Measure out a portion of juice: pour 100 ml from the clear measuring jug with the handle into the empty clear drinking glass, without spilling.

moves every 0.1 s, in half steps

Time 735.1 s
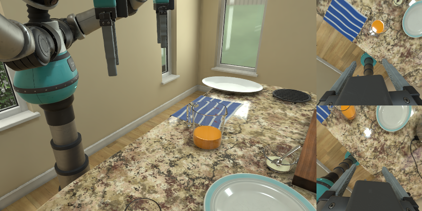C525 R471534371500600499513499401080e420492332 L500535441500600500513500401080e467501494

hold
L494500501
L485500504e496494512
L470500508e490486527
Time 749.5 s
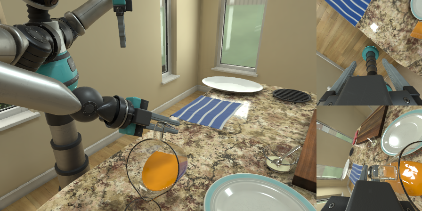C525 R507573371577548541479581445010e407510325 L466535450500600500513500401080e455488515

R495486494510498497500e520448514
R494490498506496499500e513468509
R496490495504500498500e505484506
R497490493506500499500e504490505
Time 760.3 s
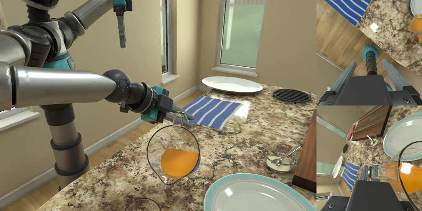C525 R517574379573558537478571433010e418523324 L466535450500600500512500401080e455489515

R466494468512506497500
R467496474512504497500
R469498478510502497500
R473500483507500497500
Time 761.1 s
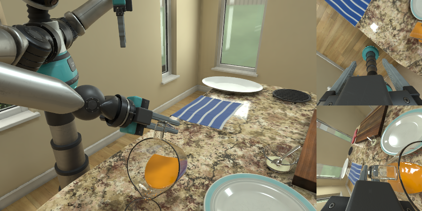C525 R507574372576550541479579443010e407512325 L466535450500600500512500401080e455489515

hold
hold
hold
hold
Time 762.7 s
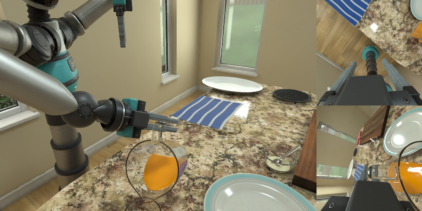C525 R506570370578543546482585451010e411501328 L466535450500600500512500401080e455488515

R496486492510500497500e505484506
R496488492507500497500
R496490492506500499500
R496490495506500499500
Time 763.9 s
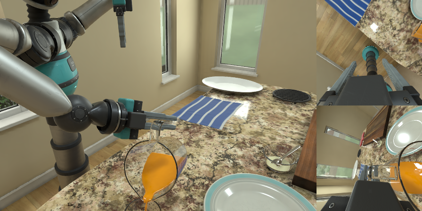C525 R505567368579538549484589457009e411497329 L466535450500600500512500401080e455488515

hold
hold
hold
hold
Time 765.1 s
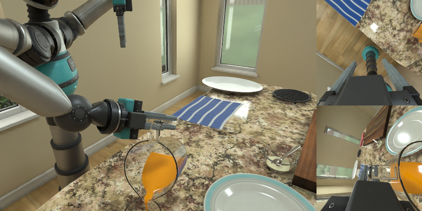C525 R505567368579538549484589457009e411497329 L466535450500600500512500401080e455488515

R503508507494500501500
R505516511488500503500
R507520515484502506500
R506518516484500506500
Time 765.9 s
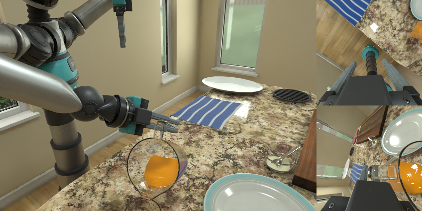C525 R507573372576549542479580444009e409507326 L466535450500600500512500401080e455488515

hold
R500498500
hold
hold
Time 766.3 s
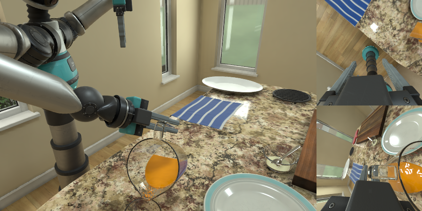C525 R507573372576549542479581444009e409506326 L466535450500600500512500401080e455488515

hold
hold
hold
hold
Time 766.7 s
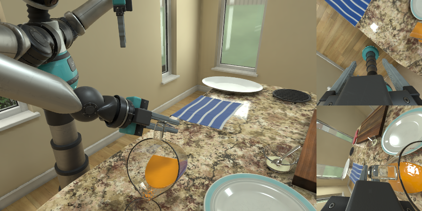C525 R507573372576549542479581444009e409506326 L466535450500600500512500401080e455488515

hold
hold
hold
hold
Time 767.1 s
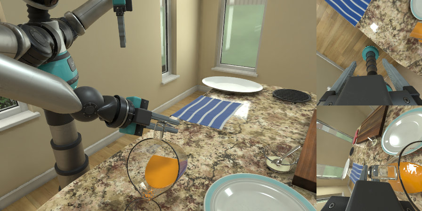C525 R507573372576549542479581445009e409506326 L466535450500600500512500401080e455488515

hold
R502500504496498502500e489526495
R513500509493498503500e487556488
R530498519489498502500
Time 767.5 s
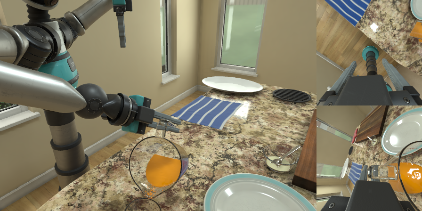C525 R509573374575551542479578442009e408512325 L466535450500600500512500401080e455489515

R543500529485498504500
R550502540479496505500
R550504550477492505500
R544506559475486507500
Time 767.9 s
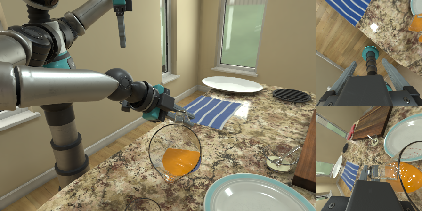C525 R519574383571560536479567429009e420524324 L466535450500600500512500401080e455489515

R534510566474480509500
R524514566474478506500
R517516566473476503500
R511518564473476503500e570530533
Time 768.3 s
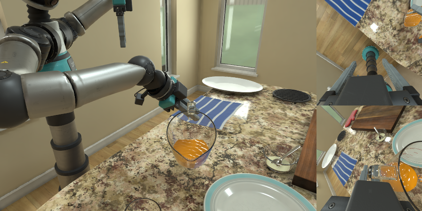C525 R525578397562570535490551415009e436533329 L466535450500600500512500401080e455489515

R508518565473476503500e569522537
R505522565474476501500
R503524561474476499500
R500526559474476499500
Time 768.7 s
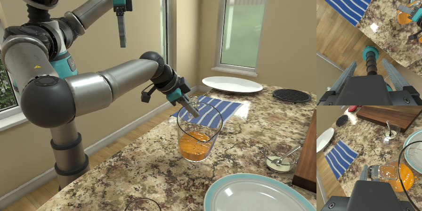C525 R526583410556577531505534406009e450538337 L466535450500600500512500401080e455488515

R497526559474476499500
R497528559475476497500
R496528556476474495500
R498528555476474495500
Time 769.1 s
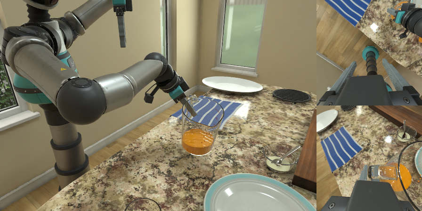C525 R526589423552581527524517404009e460542346 L466535450500600500512500401080e455488515

R500528552477474494500
R499528553479472492500
R499526553481470492500
R502520556487470493500
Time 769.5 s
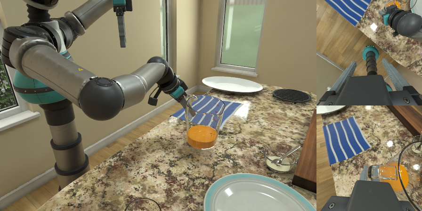C525 R526595434551582527545502411009e467546356 L466535450500600500512500401080e455488515

R503516554492470497500
R506518551494472498500
R505522545495474497500
R504530532495480497500
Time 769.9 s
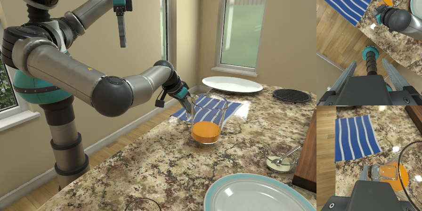C525 R527600445545582535562499421009e471547363 L466535450500600500512500401080e455488515

R504538518495488497500
R503536507
R500530503498500496500
R499520502
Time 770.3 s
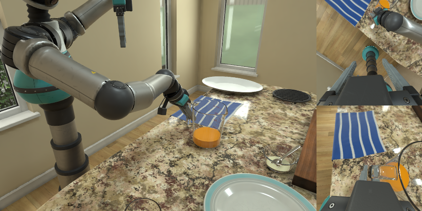C525 R528608447545582535565497424009e471551365 L466535450500600500512500401080e455488515

R498510499497500498500
R500504497
hold
hold
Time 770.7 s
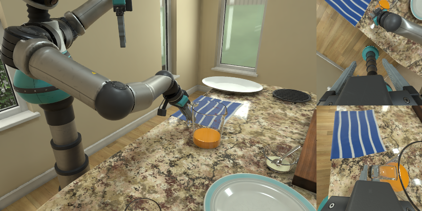C525 R528608447546582534565496424009e471551366 L466535450500600500512500401080e455488515

R500502500502500501523
hold
hold
hold
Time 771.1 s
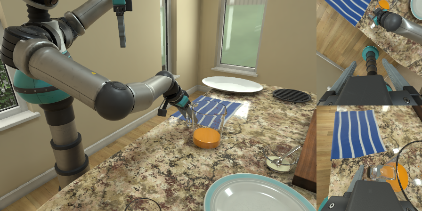C525 R528609447546582535565496424032e471551366 L466535450500600500512500401080e455488515

hold
hold
R497496498
R493490495502500501500
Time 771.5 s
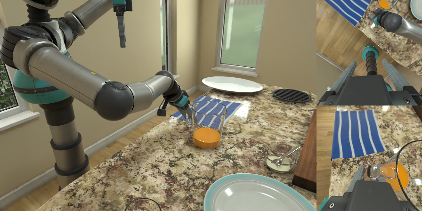C525 R528608446545582535565497424032e471551365 L466535450500600500512500401080e455488515

R490478490503500502500
R482464484503500502500
R474450479503500502500
R469438475
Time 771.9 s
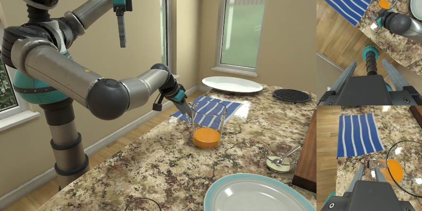C525 R523600443544582537565499424032e469548360 L466535450500600500512500401080e455488515

R468430472
R470422473
R475416477
R478416482
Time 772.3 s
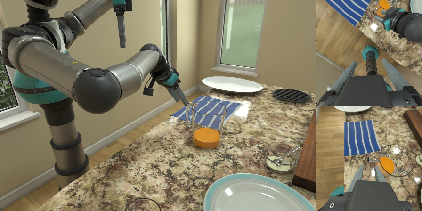C525 R517583437545582537564499424032e466540353 L466535450500600500512500401080e455488515

R484428488
R490450493
R495470497
hold
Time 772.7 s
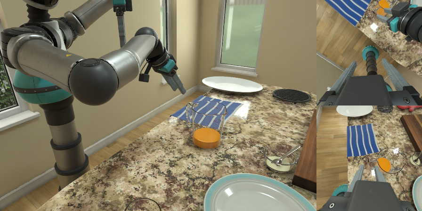C525 R515573436544582537565499424032e466535351 L466535450500600500512500401080e455488515

hold
hold
hold
hold
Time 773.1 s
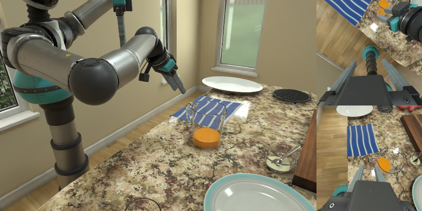C525 R515573436544582537565499424032e466534351 L466535450500600500512500401080e455488515

hold
hold
hold
hold
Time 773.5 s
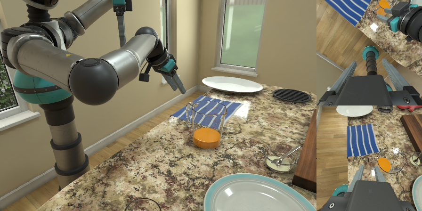C525 R515573436544582537565499424032e466534351 L466535450500600500512500401080e455488515

hold
hold
hold
hold
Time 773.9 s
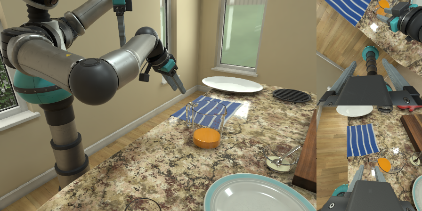C525 R515573436544582537565499424032e466534351 L466535450500600500512500401080e455488515

hold
hold
hold
hold
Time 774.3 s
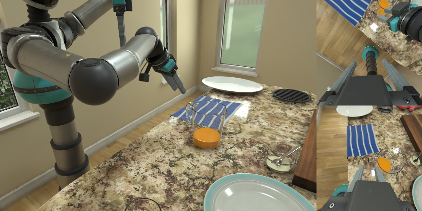C525 R515573436544582537565499424032e466534351 L466535450500600500512500401080e455488515

done
